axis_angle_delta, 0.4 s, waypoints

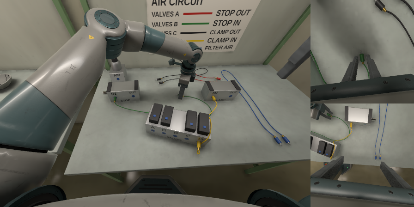R 403 -421 1124, 0 0 -100, 0 -100 0, 128. L 612 -148 813, 0 0 -100, 94 -33 0, 30. Base. Camera 131 -2 1319, 63 1 -77, 2 -100 0

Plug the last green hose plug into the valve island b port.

right position: 0.0 0.0 0.0; rotation: -0.71 -0.71 -0.04 0.1
left position: 0.0 0.0 0.6; rotation: 0.58 0.81 0.09 0.1; gripper: 0.0
base: 0.0 0.0 0.0
